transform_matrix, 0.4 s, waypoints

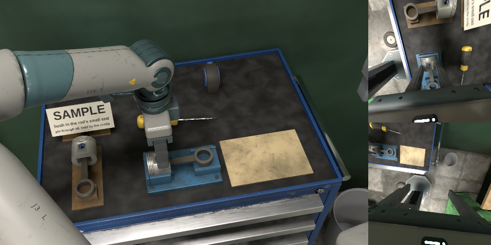R 401 -188 339, 0 0 -100, 0 -100 0, 128. L 532 207 78, 0 0 -100, 100 1 0, 40. Camera -2 209 817, 64 -7 -77, -16 -99 -4
right matrix: 1.000 -0.001 -0.002 0.401 -0.001 -1.000 0.004 -0.188 -0.002 -0.004 -1.000 0.339; gripper: 0.128
left matrix: -0.008 1.000 0.002 0.532 1.000 0.008 0.001 0.207 0.001 0.002 -1.000 0.078; gripper: 0.040

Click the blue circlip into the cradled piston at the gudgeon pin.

right matrix: 1.000 -0.001 -0.001 0.401 -0.001 -1.000 0.003 -0.188 -0.001 -0.003 -1.000 0.339
left matrix: -0.009 1.000 0.004 0.523 1.000 0.009 0.000 0.207 0.000 0.004 -1.000 0.133
